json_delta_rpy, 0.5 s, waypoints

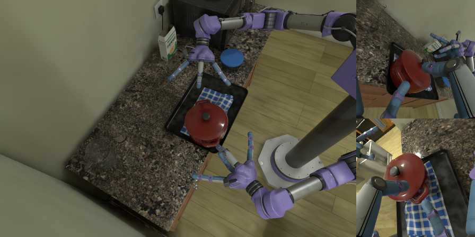R 639 -484 1109, 49 59 -64, -35 -54 -77, 44, tips 0 -32 179, 144 0 159, 0 32 179, -143 0 160. L 754 -143 1110, 4 -97 -24, 11 -24 97, 44, tips 0 32 179, 146 0 158, 0 -32 179, -146 0 157. Camera 1019 75 2029, -19 -43 -88, -86 51 -6

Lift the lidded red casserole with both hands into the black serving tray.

{"right": {"position": {"x": 0.1, "y": 1.4, "z": 2.8}, "rotation": {"roll": -0.1, "pitch": 0.0, "yaw": 0.2}, "thumb": {"thumb_x": 0.0, "thumb_y": -0.3, "thumb_z": -0.1}, "index": {"index_x": 2.7, "index_y": 0.0, "index_z": -2.6}, "middle": {"middle_x": 0.0, "middle_y": 0.4, "middle_z": 0.4}, "ring": {"ring_x": -3.7, "ring_y": 0.0, "ring_z": -3.6}}, "left": {"position": {"x": 0.5, "y": 0.3, "z": 3.5}, "rotation": {"roll": -0.2, "pitch": 0.0, "yaw": -0.1}, "thumb": {"thumb_x": 0.0, "thumb_y": 0.2, "thumb_z": 0.1}, "index": {"index_x": 0.1, "index_y": 0.0, "index_z": -0.1}, "middle": {"middle_x": 0.1, "middle_y": 0.1, "middle_z": 0.0}, "ring": {"ring_x": 0.4, "ring_y": 0.0, "ring_z": 0.8}}}
